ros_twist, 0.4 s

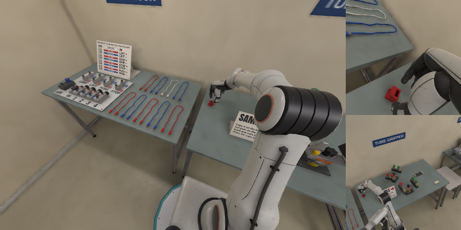R 740 153 62, 0 0 -100, 87 49 0, 31, tips 21 30 176, 22 103 178, 9 62 106, -14 57 94, -30 55 85. Base. Camera 14 186 643, 61 25 -76, 38 -93 0

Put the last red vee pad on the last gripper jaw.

twist: {linear: {x: 0.001, y: 0.003, z: -0.065}, angular: {x: -0.01, y: 0.01, z: 0.02}}
gripper: {position: 0.031}
thumb: {thumb_x: 0.000, thumb_y: 0.000, thumb_z: 0.000}
index: {index_x: 0.000, index_y: 0.000, index_z: 0.000}
middle: {middle_x: 0.000, middle_y: 0.000, middle_z: 0.000}
ring: {ring_x: 0.000, ring_y: 0.000, ring_z: 0.000}
little: {little_x: 0.000, little_y: 0.000, little_z: 0.000}
cmd_vel: {linear: {x: 0.000, y: 0.000}, angular: {z: 0.000}}
